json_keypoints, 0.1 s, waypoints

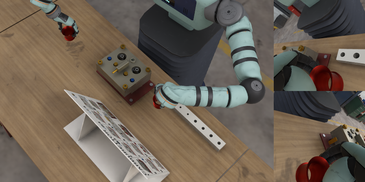R 433 -317 910, 6 -4 -100, -46 89 -6, 41, tips 12 13 105, 18 66 105, 3 66 105. L 437 201 926, 9 3 -99, 64 77 9, 41, tips 13 -12 104, 18 -66 105, 3 -65 105. Base. Camera 1057 512 2143, -42 -29 -86, -65 76 6
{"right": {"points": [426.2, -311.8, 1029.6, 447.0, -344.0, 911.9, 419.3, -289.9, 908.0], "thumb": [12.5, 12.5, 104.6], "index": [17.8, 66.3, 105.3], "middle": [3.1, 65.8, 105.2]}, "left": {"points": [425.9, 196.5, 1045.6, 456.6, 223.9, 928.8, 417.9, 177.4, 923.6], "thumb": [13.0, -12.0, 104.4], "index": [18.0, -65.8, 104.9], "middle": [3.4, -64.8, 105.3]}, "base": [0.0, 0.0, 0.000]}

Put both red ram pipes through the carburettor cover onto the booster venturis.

{"right": {"points": [417.9, -301.4, 1062.5, 441.4, -331.0, 946.2, 420.1, -289.4, 940.9], "thumb": [13.3, 23.4, 103.4], "index": [17.0, 58.6, 105.0], "middle": [3.2, 63.5, 104.9]}, "left": {"points": [426.4, 187.8, 1087.7, 451.0, 209.4, 969.8, 421.0, 173.4, 966.4], "thumb": [13.7, -22.1, 103.2], "index": [17.6, -58.4, 104.0], "middle": [3.6, -62.1, 103.8]}, "base": [0.4, 0.5, 0.000]}
